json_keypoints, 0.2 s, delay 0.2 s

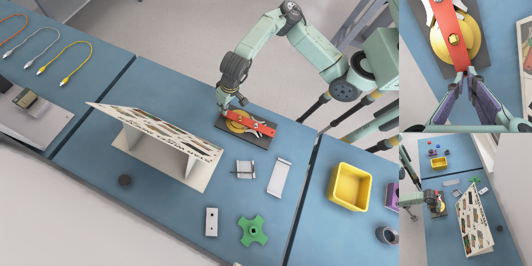R 716 79 62, 0 1 -100, 70 72 0, 8. Base. Camera 823 506 776, -1 -40 -92, -100 -2 2
{"arm": {"points": [716.3, 78.2, 182.0, 706.4, 68.9, 62.0, 726.0, 89.1, 62.1]}, "base": [0.0, 0.0, 0.000]}

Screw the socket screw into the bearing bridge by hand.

{"arm": {"points": [714.9, 77.4, 181.0, 702.8, 71.9, 61.0, 726.1, 83.9, 61.0]}, "base": [-0.1, 0.1, -0.001]}
